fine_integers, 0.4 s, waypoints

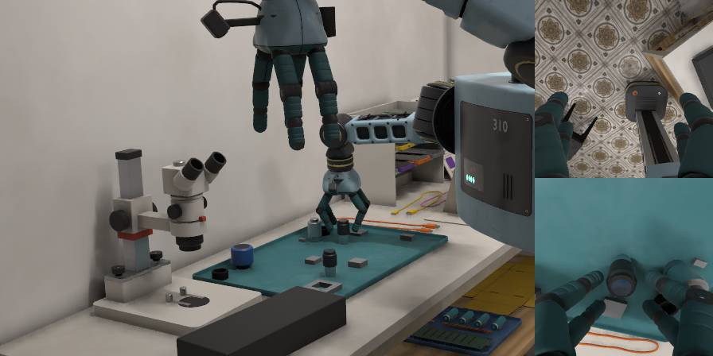R 81 -709 47, -8 -11 -99, 83 -55 0, 41, tips 18 -29 131, 19 29 131, -19 29 131, -19 -29 131. L 495 237 429, 0 0 -100, 0 -100 0, 112, tips 19 66 131, 19 -66 131, -19 -66 131, -19 66 131. Base. Camera 773 1108 567, -27 -94 -20, -96 28 -5
8085,-70869,4704,27082,14508,-1850,4139,1836,-2863,13112,1857,2896,13110,-1857,2894,13088,-1857,-2877,13104,49472,23670,42950,-31404,1,38,11170,1856,6610,13104,1857,-6612,13102,-1857,-6610,13103,-1857,6613,13101,0,0,0

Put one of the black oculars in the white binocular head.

8056,-70856,4708,27082,14504,-1849,887,1835,-925,12701,1857,376,12453,-1857,483,12450,-1857,-468,12467,49446,23700,42955,-31402,2,28,11170,1856,6610,13104,1857,-6612,13102,-1857,-6611,13103,-1857,6613,13101,-5,-3,-2
